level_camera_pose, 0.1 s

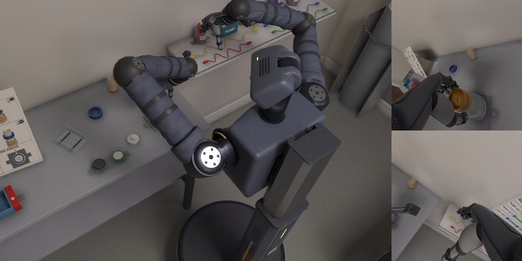R 133 931 1189, 0 100 0, -58 0 82, 96, tips 15 -12 123, 21 106 124, 4 106 125, -13 107 122, -28 104 102. L -56 1120 1044, 0 100 0, 99 0 -16, 59, tips 15 -10 124, 21 -84 126, 4 -84 125, -12 -84 122, -27 -86 109. Base. Camera 2063, 6 78 62, 100 -8 0
R533733547500600500442500582096t500500500i500500500m500500500r500500500l500500500 L486780511500600500599500484059t500500500i500500500m500500500r500500500l500500500 B500500500

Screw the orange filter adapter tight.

L486780511500600500598500480055t500495500i500501500m500502500r500506500l500505500
